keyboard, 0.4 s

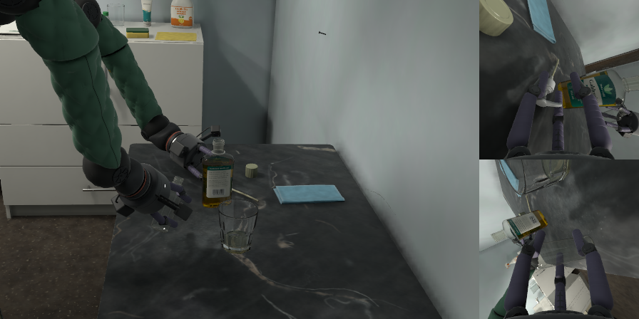R -106 567 988, 38 67 63, 2 68 -74, 51. L -12 610 1230, 75 24 -61, 19 -97 -15, 41. Camera 648, 2 42 91, 100 -5 0

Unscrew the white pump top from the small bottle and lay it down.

R> x9 L> a26 r36 s1 i4 q4 l3 z40
